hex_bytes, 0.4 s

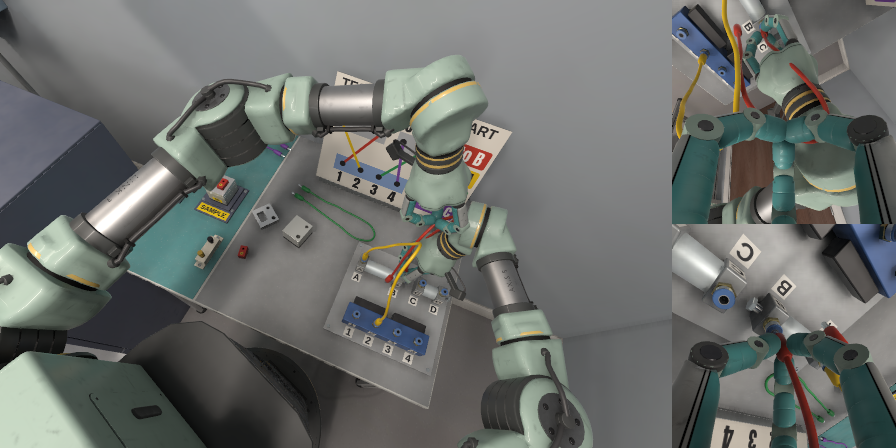R 227 669 239, -28 96 -1, -95 -28 15, 8, tips 0 -12 145, 10 6 146, -11 7 146. L 213 448 249, 32 94 -13, 38 0 92, 0, tips 0 8 133, 7 -1 133, -8 -5 134. Base. Camera 765, 8 88 47, 100 -9 0

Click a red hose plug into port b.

7F67F5842800800800FFF800800800800800800800800800800800800800800800FFF800800800800800800800800800800800800
